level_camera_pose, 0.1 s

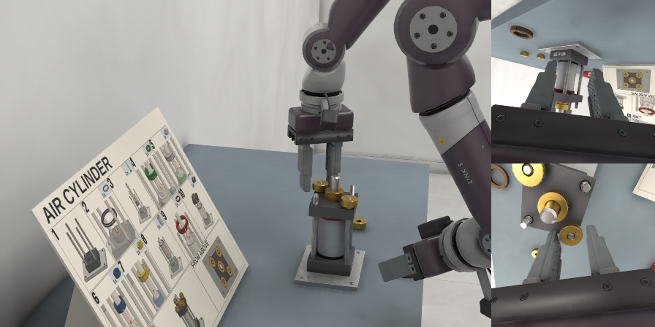R 123 493 1242, 1 100 0, -97 1 -23, 35. L 231 553 1062, -43 58 69, -85 0 -53, 42. Base. Camera 633, 0 35 94, 100 -1 0
R531623561501600500403501477035 L558638515457558569415500447042 B500500500

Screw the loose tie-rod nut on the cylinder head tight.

R530623560500600499429500430035
